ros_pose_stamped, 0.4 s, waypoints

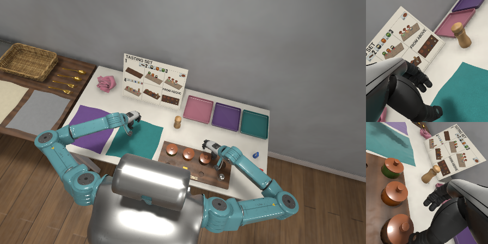R 390 -235 970, -1 0 -100, 73 69 -1, 59, tips 15 10 125, 21 84 125, 4 84 125. L 467 217 982, 0 0 -100, -94 33 0, 41, tips 15 -19 124, 21 -74 125, 4 -75 125. Base. Camera -17 -52 2051, 46 0 -89, 18 -98 10
right_pose: {position: {x: 0.3896, y: -0.2346, z: 0.9701}, orientation: {x: -0.396, y: -0.918, z: 0.002, w: 0.002}}
right_gripper: {position: 0.0593}
right_thumb: {thumb_x: 0.0153, thumb_y: 0.0096, thumb_z: 0.1246}
right_index: {index_x: 0.0214, index_y: 0.0840, index_z: 0.1253}
right_middle: {middle_x: 0.0040, middle_y: 0.0839, middle_z: 0.1250}
left_pose: {position: {x: 0.4670, y: 0.2168, z: 0.9822}, orientation: {x: -0.577, y: 0.817, z: 0.000, w: 0.002}}
left_gripper: {position: 0.0406}
left_thumb: {thumb_x: 0.0152, thumb_y: -0.0188, thumb_z: 0.1244}
left_index: {index_x: 0.0213, index_y: -0.0741, index_z: 0.1254}
left_middle: {middle_x: 0.0041, middle_y: -0.0748, middle_z: 0.1248}
base: {forward: 0.0000, left: 0.0000, turn_left: 0.000}

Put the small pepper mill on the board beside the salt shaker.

right_pose: {position: {x: 0.4572, y: -0.1630, z: 0.9778}, orientation: {x: -0.399, y: -0.917, z: 0.000, w: 0.000}}
right_gripper: {position: 0.0631}
right_thumb: {thumb_x: 0.0153, thumb_y: 0.0092, thumb_z: 0.1245}
right_index: {index_x: 0.0214, index_y: 0.0864, index_z: 0.1253}
right_middle: {middle_x: 0.0040, middle_y: 0.0851, middle_z: 0.1250}
left_pose: {position: {x: 0.4670, y: 0.2160, z: 0.9821}, orientation: {x: -0.575, y: 0.818, z: 0.000, w: 0.000}}
left_gripper: {position: 0.0405}
left_thumb: {thumb_x: 0.0155, thumb_y: -0.0189, thumb_z: 0.1244}
left_index: {index_x: 0.0214, index_y: -0.0749, index_z: 0.1254}
left_middle: {middle_x: 0.0041, middle_y: -0.0753, middle_z: 0.1249}
base: {forward: 0.0000, left: -0.0007, turn_left: 0.000}
